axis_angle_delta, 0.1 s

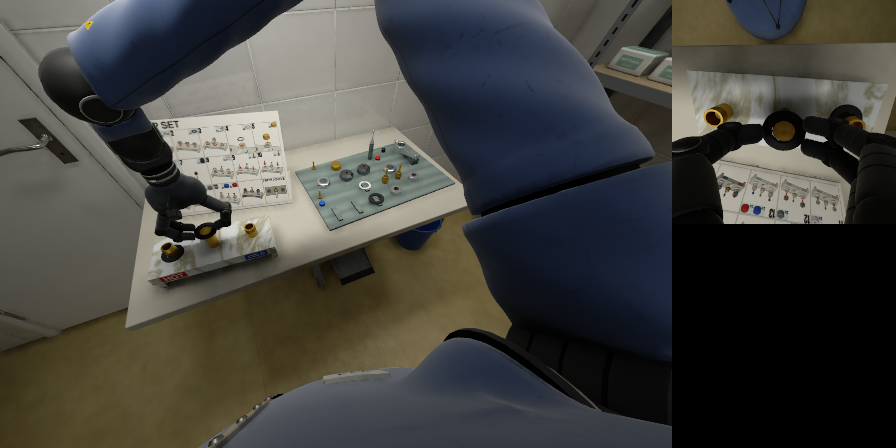R 586 200 119, 2 -2 -100, -5 100 -2, 44, tips 0 -35 160, 15 31 160, -15 32 160. Base. Camera 130 -23 592, 62 -18 -77, -28 -96 0

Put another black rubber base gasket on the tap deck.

position: -0.1 0.0 -0.6; gripper: 2.9; thumb: 0.0 0.4 -0.2; index: 0.0 -0.3 -0.1; middle: 0.0 -0.4 -0.1
